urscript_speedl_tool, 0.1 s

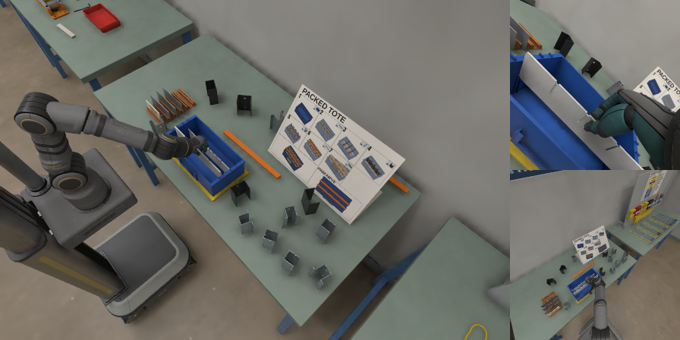R -195 920 641, 1 99 11, 69 -8 72, 0, tips 13 34 105, 16 45 105, 4 45 105. Base. Camera 1031, 0 85 52, 100 0 0

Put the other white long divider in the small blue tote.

speedl(in_tool([-0.004, 0.002, 0.015, 0.00, 0.00, 0.00]), a=5)
rq_move(255)
set_thumb([0.000, 0.000, 0.000])
set_index([0.000, 0.000, 0.000])
set_middle([0.000, 0.000, 0.000])
set_base([0.000, 0.000, 0.00])
